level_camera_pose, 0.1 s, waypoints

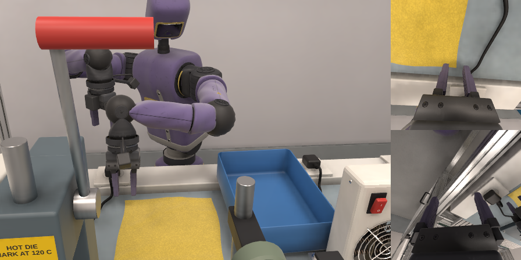R -232 358 844, 0 100 0, 78 0 -62, 68. L -147 431 650, 2 98 -20, -100 0 -9, 26. Camera 468, 1 40 92, 100 -2 0
R442589461500600500578500438068 L463608412502598480400500491026

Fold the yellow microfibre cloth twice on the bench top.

L463613412502598479400500492026
